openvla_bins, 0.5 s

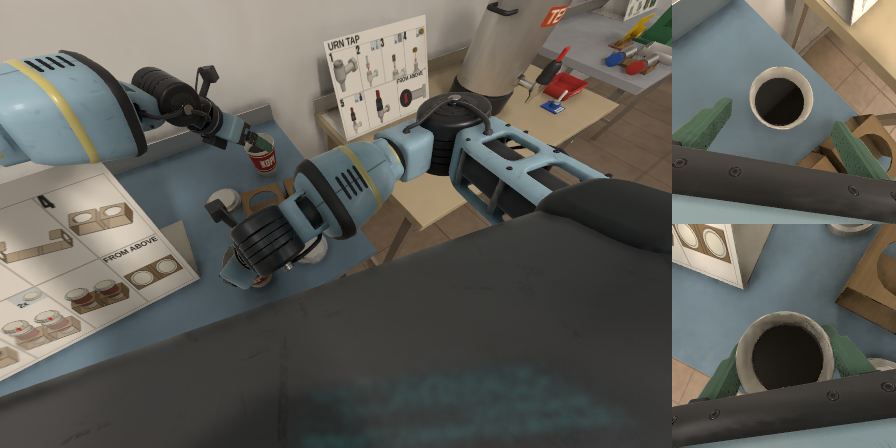R -189 74 460, -50 26 83, 39 -78 48, 81. L -224 -211 566, 23 -3 97, 91 35 -21, 110. Base. Head -19 59. Camera 522, 0 -52 -86

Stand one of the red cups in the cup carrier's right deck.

145 84 97 128 134 138 177 128 128 128 128 128 128 255 128 128 128 128 128
